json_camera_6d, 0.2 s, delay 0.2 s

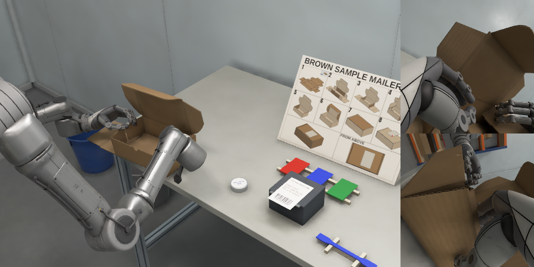R -60 40 1689, 30 12 95, -77 -55 31, 41, tips 14 24 134, 25 82 136, 7 79 135, -12 78 131. L -253 -29 1768, 80 43 -42, -59 72 -37, 8, tips 18 -45 128, 24 -66 132, 6 -72 133, -10 -77 131. Base. Camera 1846, -8 -82 -57
{"right": {"position": [-0.060, 0.040, 1.689], "rotation": [-0.562, 0.824, 0.074, -0.771, -0.554, 0.314], "gripper": 0.041, "thumb": [0.014, 0.024, 0.134], "index": [0.025, 0.082, 0.136], "middle": [0.007, 0.079, 0.135], "ring": [-0.012, 0.078, 0.131]}, "left": {"position": [-0.253, -0.029, 1.768], "rotation": [-0.140, -0.543, -0.828, -0.588, 0.718, -0.372], "gripper": 0.008, "thumb": [0.018, -0.045, 0.128], "index": [0.024, -0.066, 0.132], "middle": [0.006, -0.072, 0.133], "ring": [-0.010, -0.077, 0.131]}, "base": [0.000, 0.000, 0.000]}

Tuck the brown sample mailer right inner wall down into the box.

{"right": {"position": [-0.060, 0.040, 1.689], "rotation": [-0.562, 0.824, 0.073, -0.771, -0.554, 0.314], "gripper": 0.037, "thumb": [0.015, 0.027, 0.133], "index": [0.024, 0.081, 0.135], "middle": [0.006, 0.078, 0.135], "ring": [-0.012, 0.078, 0.131]}, "left": {"position": [-0.252, -0.026, 1.773], "rotation": [-0.220, -0.447, -0.867, -0.565, 0.783, -0.261], "gripper": 0.000, "thumb": [0.017, -0.042, 0.131], "index": [0.024, -0.064, 0.134], "middle": [0.006, -0.068, 0.134], "ring": [-0.011, -0.071, 0.131]}, "base": [0.000, 0.000, 0.000]}
